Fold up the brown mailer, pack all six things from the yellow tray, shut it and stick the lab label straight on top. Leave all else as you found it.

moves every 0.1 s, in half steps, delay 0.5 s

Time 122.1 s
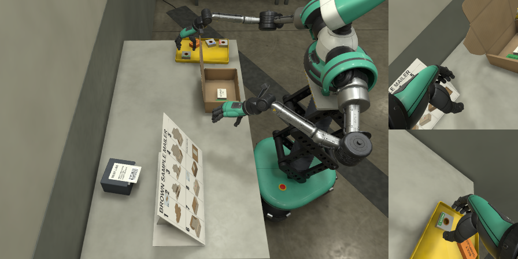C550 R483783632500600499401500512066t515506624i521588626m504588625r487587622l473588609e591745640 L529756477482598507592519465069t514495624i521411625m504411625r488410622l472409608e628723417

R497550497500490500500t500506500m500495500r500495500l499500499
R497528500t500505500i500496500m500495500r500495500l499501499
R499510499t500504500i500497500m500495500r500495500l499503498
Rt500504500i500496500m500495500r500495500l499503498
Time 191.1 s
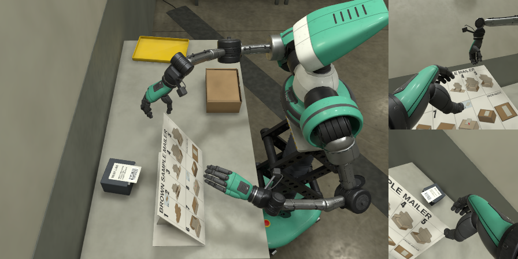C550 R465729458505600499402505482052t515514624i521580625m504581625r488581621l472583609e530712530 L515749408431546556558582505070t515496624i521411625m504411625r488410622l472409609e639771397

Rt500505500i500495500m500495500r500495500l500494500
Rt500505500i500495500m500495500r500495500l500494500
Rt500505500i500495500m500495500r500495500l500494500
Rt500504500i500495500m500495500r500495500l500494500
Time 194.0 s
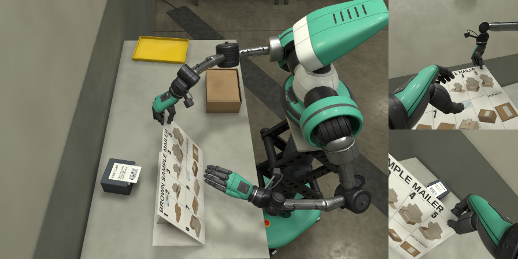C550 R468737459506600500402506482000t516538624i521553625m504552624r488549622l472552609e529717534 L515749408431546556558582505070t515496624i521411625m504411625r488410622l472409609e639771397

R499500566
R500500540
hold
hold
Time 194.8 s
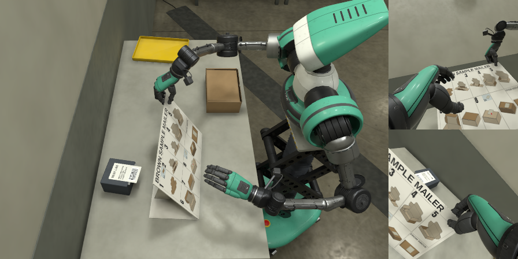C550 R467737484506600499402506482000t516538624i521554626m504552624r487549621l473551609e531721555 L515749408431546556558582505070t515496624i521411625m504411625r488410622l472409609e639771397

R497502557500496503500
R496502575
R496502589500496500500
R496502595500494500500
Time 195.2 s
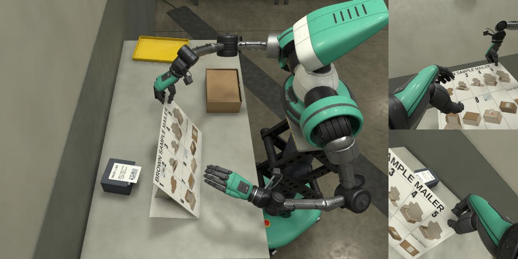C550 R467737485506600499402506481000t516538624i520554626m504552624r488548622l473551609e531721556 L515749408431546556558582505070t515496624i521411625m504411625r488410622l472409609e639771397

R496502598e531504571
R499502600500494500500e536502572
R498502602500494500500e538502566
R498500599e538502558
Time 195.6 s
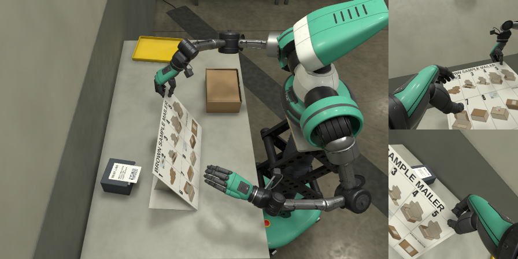C550 R467737500506600499402506479000t516538624i520554626m504551624r488548621l473551609e535723566 L515749408431546556558582505070t515496624i521411625m504411625r488410622l472409609e639770397

R496500589501496501500
R499502578500496503500t499519493m500498499r500499499
R499502561
R500502548500496500500
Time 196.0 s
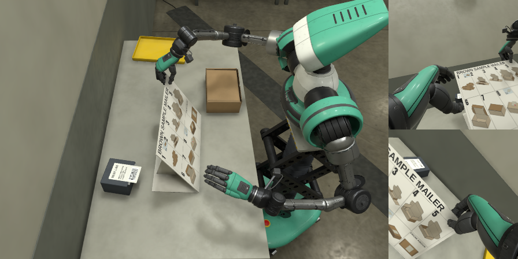C550 R467737517506600499403506476000t516538624i520554626m504551624r488548621l473551609e541724579 L515749408431545556558582505070t515496624i521411625m504411625r488410622l472409609e639771397

R499504530
R499504516
hold
hold
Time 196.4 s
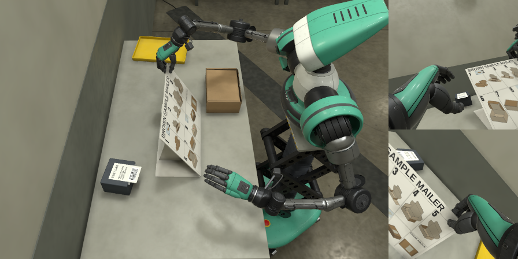C550 R466737533506600499404505474000t516538624i520554626m504551624r488548621l473551609e547724587 L515749408431546556558582505070t515496624i521411625m504411625r488410622l472409609e639771397

hold
Li500499500m500501500
Lt501504501i499495501m500513496r500507499l500501500
Rt498519492i500486494 Lt501510500i497489500m501534481r500529490l502519502
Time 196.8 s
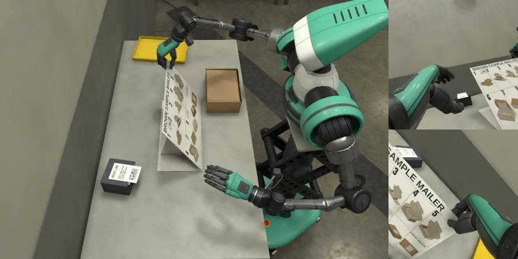C550 R466737537506600499404506473000t516538624i520554626m504551624r488548621l473551609e549724589 L515749408431545556558582505070t515496624i521411625m504411625r488410622l472409609e639771397

Lt500513499i495487499m501539463r502546467l506544490
Lt500512498i496490498m502528461r502538453l507549465
Lm501511474r502516461l504528453
Lr501503479l501506465
Lm500501494l499498485
Lm500500496r500500498l500499496
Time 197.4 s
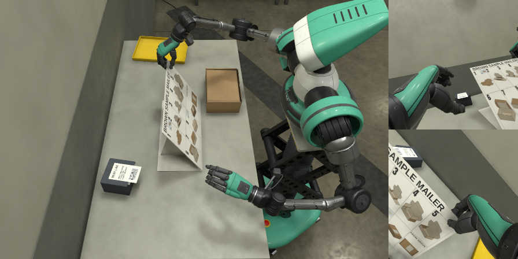C550 R466737537506600499404506473000t516538624i522554626m504551624r488548621l473551609e549724589 L515749408431546556558582505068t515505624i518399625m505445604r488443608l475433609e639771397

Rt496519493i498486495m500497499 L482508507t500489502i500505502m500500497r500500498l500499498
L448520516t500483502i500511502
L411534527i500511501r500500499
L387546532t500496500i500510500
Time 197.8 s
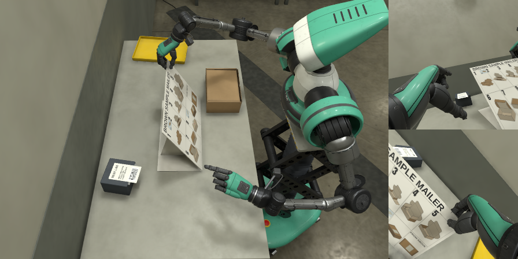C550 R466737537506600499404506473000t516538624i522554626m504551624r488548621l473551609e549724589 L515749408431546556558582505072t515513623i516394624m506456577r490460568l479461561e639771397

L374552533500498500500t500498500i500503500
L369552533t500497500i500502500e381522512
L366552533t500486500i500511501m500500498r500499498l501500499e377518525
L367554532t500499500i500502500m500500499r500499500l501500500e376512540
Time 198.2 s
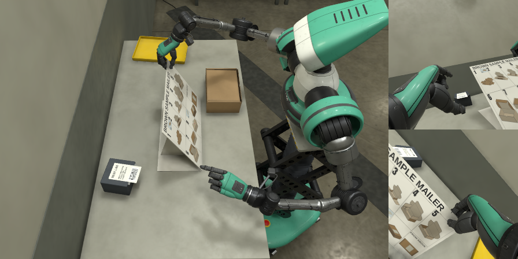C550 R466737537506600499404506473000t516538624i522555626m504551624r488548621l473551609e549724589 L506752410431545556558582505051t515497625i516405626m506456575r490460566l478461559e631773395

L379550532t500489499i500512499m500500498r500500498l500500499e386504550
L398540529t500507499i500495499m500500501r500500501l500500501e404496546
L431526522e435494534
L466512511e469496517
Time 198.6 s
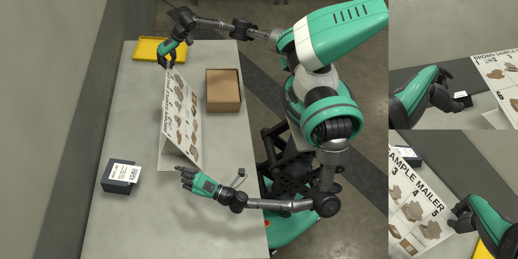C550 R466737537506600499404506473000t516538624i522554626m504551624r488548621l473551609e549724589 L481763417431545557558582505042t515492625i516412626m506456574r490460566l479461559e608777397

Le493498504
hold
hold
L492508503t500492500i500506500
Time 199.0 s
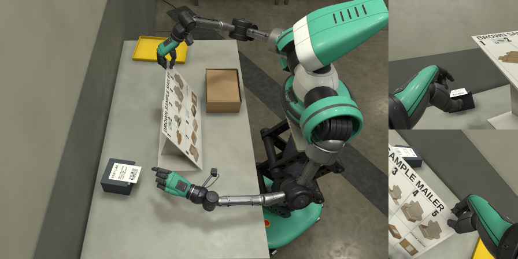C550 R466737537507600499404506473000t516538624i522554626m504551624r488548621l473551609e549724589 L459771423431545556558582505045t515494624i516412625m506456574r490460566l479461560e588777406

L482516504t500487500i500512500
Rt495519492i498485494m501497498r500499500 L472522506t500487500i500512500
L469524506t500489500i500512500
L469524506t500491500i500512500
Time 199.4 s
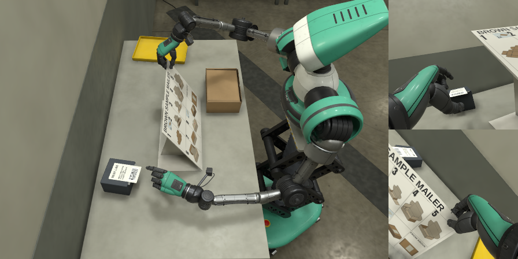C550 R466737537507600499404506473000t516538624i522554626m504551624r488548621l473551609e549724589 L459772423431545556558582505047t515495624i516411625m506456574r490459566l479460560e587777407

L469522506t500492500i500505500
L469518506t500499500i499505500
L468516507t500498500
L465512504t500498499i500504499
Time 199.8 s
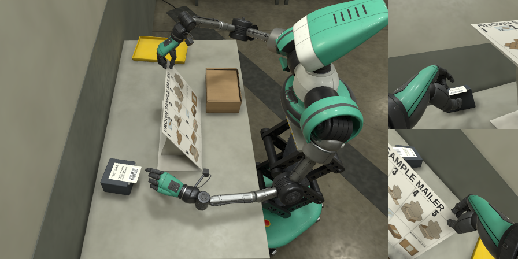C550 R466737537507600499404506473000t516538624i521554626m505551624r488548621l473551609e549724589 L454775424431545556558582505026t515481624i516425625m506456574r490459566l479460560e582776410

L462506504t501484496i502516495m500500498r500500498l500500498
L463502506t500500501i500501500m500500501r500501500l500501500
L465502507t501494499i501507499m500500499r500500499l500500499
L472502506t500505502i499495502m500500501r500500501l500500501
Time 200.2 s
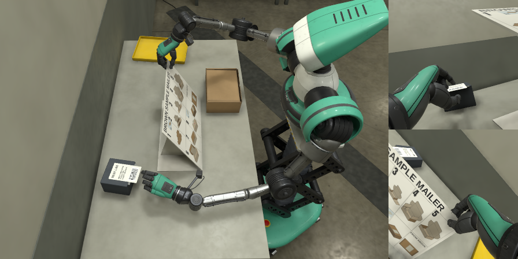C550 R466737537507600499404506473000t516538624i521554626m505551624r488548621l473551609e549724589 L448779425431545556557582505016t515476624i515432626m506456574r490459566l479460560e575773414

L477500503t500498501i500500501
Li499500501
Lt500495500
L499502501t499495500i500504500
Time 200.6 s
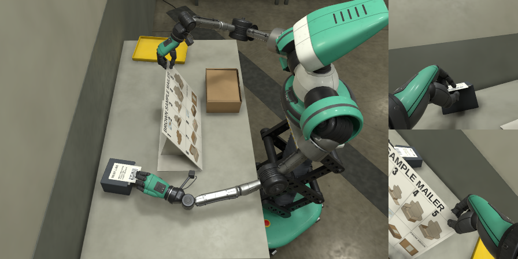C550 R466737537507600499404506473000t516538624i521554626m505551624r488548621l473551609e549724589 L441780426431545556557582505006t515469624i516439624m506457574r490460565l479461559e567768416

Lt499495500i500504500
Lt500496500i501504500
Lt500495500i500504500
Lt500495500i500504500
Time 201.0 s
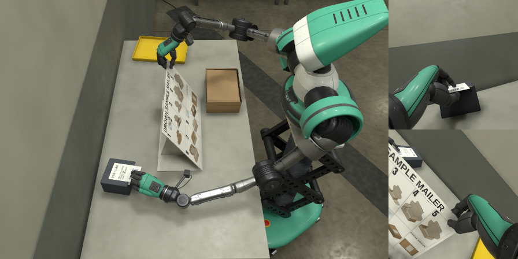C550 R466737537507600499404506473000t516538624i521554626m505551624r488548621l473551609e549724589 L438780426431545556558582505004t516467624i516440625m506457574r490460566l478461560e564766417

L501500501t500495500i500499500
L503500500t502484494i503517493m500500499r500500498l501500499
L506502500t504470484i507532482m500500497r500500497l501500497
L511500497t506463476i510542472r500500497
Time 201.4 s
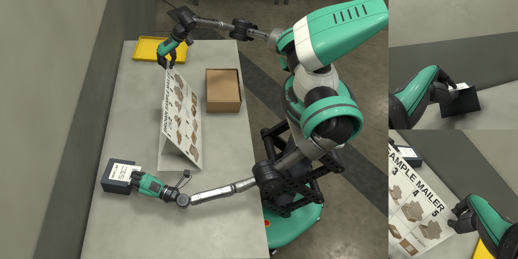C550 R466737537507600499404506473000t515538624i521554626m505551624r488548621l473551609e549724589 L438781426431545556558582505000t515462625i516444626m506457574r490460566l478461560e563766417

L520498497m500500497r500500497l501500497
R500502500500500503500 L530494496500500500500i510542471m500500497r500500497
L535486496t506467480m500500497r500500497l500500498
L541472493t505469481i510544470m500500497r500500497l500500498e551528474
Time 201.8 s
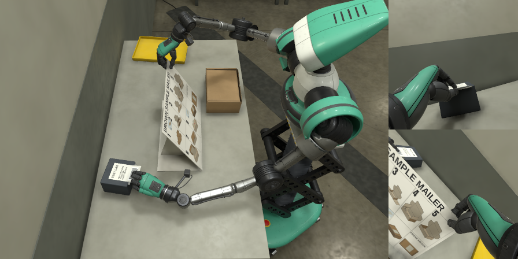C550 R466737537507600499404506473000t515538624i521554626m505551624r488548621l473551609e549724589 L438780426430545556557582505000t515456624i516445626m506456573r490460564l479461558e564766417

L551456491t505471482m500500497l500500498
L564442490500500500500m500500497r500499497l500499498
L579436486
L597436476i510545469m500500497l500499498
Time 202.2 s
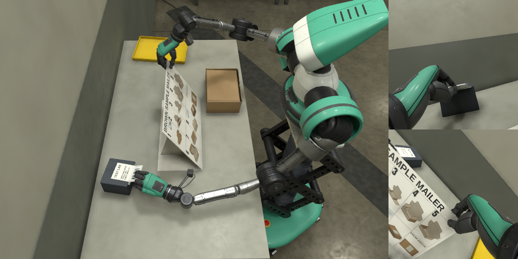C550 R466737537506600499404506473000t515538624i521554626m505551624r488548621l473551609e549724589 L443779426430545556557582506000t515452621i516444626m506456569r491460561l479461555e570770416

L612438464r499499499e606502427
L621446454e613494432
L624454449t505472483m500499499r499499499l500499499e616490449
L626462441e614488470
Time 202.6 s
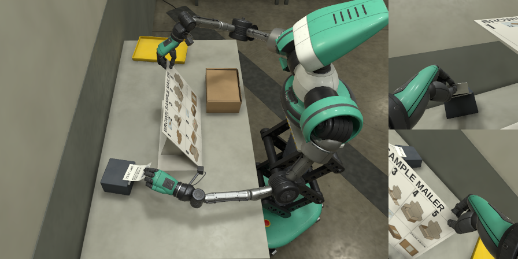C550 R466737537506600499404506473000t515538624i521554626m505551624r488548621l473551609e549724589 L455769423430546555558582506000t515451621i516444626m506456566r491459558l479460553e584775406

L624464440e612486487
L620468439r500498500e605488502
L611470442e592490512
L593476449e571492517
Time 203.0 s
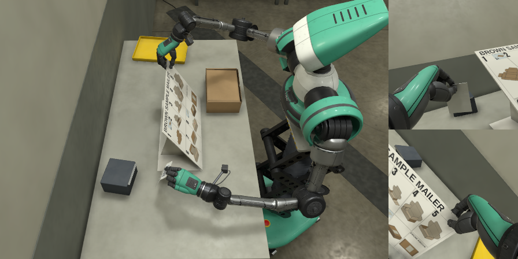C550 R466737537506600499404506473000t515538624i521554626m505551624r488548621l473551609e549724589 L479758415430546555558582506000t515451621i516444626m506456563r490458556l478459551e606775393

L571482463e551492517
L539490477
hold
Lt505476486i510543471r500500499
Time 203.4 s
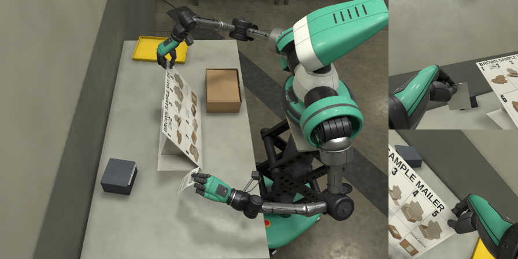C550 R466737537506600499404506473000t515538624i521554626m505551624r488548622l473551609e549724589 L503751404430546555557582506000t515451621i516444626m506455563r490457556l478458551e628772392

L499500499t504483491i508537478m500499499
Lt502490496i506531484m500499498r500499498l500499499
R501504490 L506498500t502493498i505526488
R500504475 L516498499t502491497i505524489m500501500r499500500
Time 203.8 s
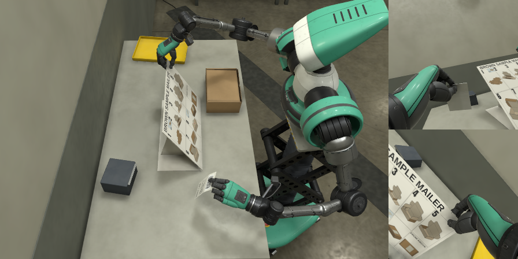C550 R466737537506600499404506473000t515538624i521554626m505551624r488548622l473551609e549724589 L512748399430545555557582506000t515451621i516444626m506455563r490457556l478458551e635771394

R501504453499502501500 L524500501t502489496r500501501l500501501
R503504435500504500500 L528502500
R502502415501506501500 L528500500
R502502398501506501500m499497498r501497499 L527500498
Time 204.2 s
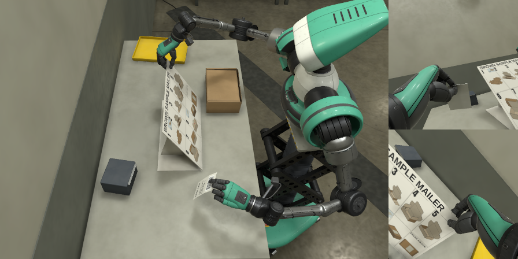C550 R466737537506600499404506473000t515538624i521554626m505551624r488548622l473551609e549724589 L513748398430545555557582506000t515455623i516446625m506454561r490456555l478457550e635771395

R501500391500508503500e462494442 L520502500
R502498393500508503500 L511502500
R501498405500508503500t499519492i499489495r500496498l502497499 L503500500
R501500419500506503500
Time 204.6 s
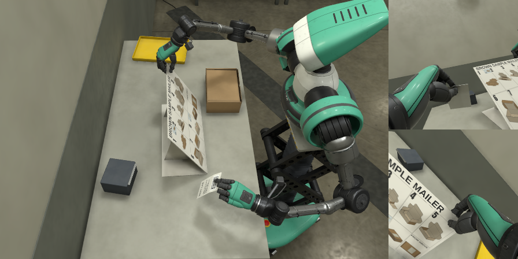C550 R467737526507600499403506476000t514537624i521553626m505551624r487549622l472552609e544724583 L518748399430545555557582506000t515456623i516447625m506455562r490457556l477458550e639771398

R501500445500506503500
R501498473
Rt500519493
hold
